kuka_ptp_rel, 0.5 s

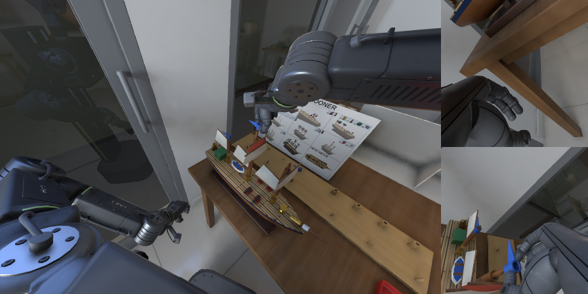R joints 125 20 -101 107 88 -65 66, 473 46 1074, 1 0 -100, 91 41 1, 4, tips 15 26 90, 16 48 92, 5 37 55, -9 35 48, -18 34 44. L joints 56 75 -122 134 -21 -61 108, 305 262 682, 9 0 -100, -100 0 -9, 21, tips 13 -23 105, 19 -57 105, 5 -56 105, -8 -34 55, -18 -32 50. Torso joints 642. Base. Camera 130 31 1316, 67 26 -69, 35 -94 0

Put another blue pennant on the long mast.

R: PTP_REL {A1 -0.58, A2 0.30, A3 0.09, A4 0.36, A5 -0.69, A6 1.07, A7 -1.55}
R: GRIP(0.0)
